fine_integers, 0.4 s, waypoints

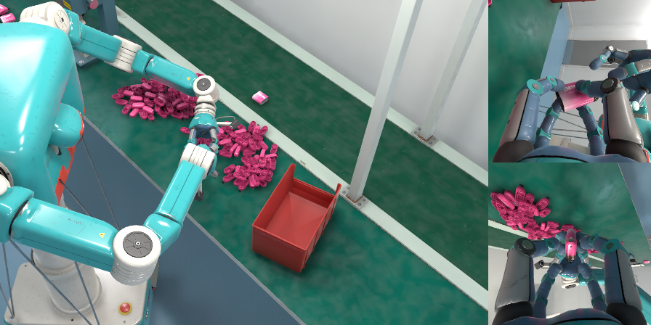R 443 65 158, 0 64 -77, -73 52 44, 42, tips 0 -27 123, 28 0 123, 0 28 123, -28 0 123. L 440 110 116, 1 -96 -28, 69 -20 69, 23, tips 0 19 120, 19 0 122, 0 -17 121, -16 0 122. Camera 539 -938 1376, 1 64 -77, 100 2 3
44350,6503,15758,-10834,24963,9084,4232,0,-2745,12289,2803,0,12334,0,2827,12328,-2797,0,12262,43964,11022,11595,17464,7102,-5257,2305,0,1931,12020,1852,0,12179,0,-1714,12107,-1598,0,12219

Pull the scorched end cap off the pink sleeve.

44365,5168,17140,-10834,24977,9089,3455,0,-2345,12389,2303,0,12334,0,2342,12326,-2447,0,12362,43955,11033,11581,17465,7105,-5259,809,-100,214,11098,-249,600,10978,-600,85,11011,1504,500,9819
